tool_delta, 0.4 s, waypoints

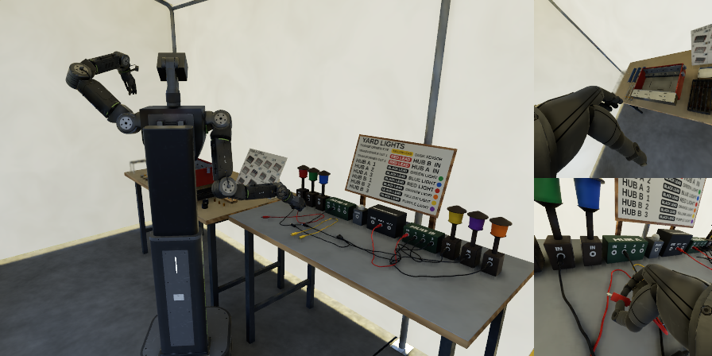R 167 695 1785, 8 85 51, 100 -5 -7, 2, tips 15 28 90, 15 48 91, 5 38 52, -8 35 47, -18 35 43. L -753 105 2052, 0 100 0, 6 0 -100, 81, tips 13 10 103, 18 -89 104, 3 -90 105, -11 -90 102, -24 -88 86. Base. Camera 1570, 0 28 96, 100 0 0

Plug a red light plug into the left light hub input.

R506560511465494544498t500506497i501494497r500499501l500500500 L500500500500500500500 B500500500
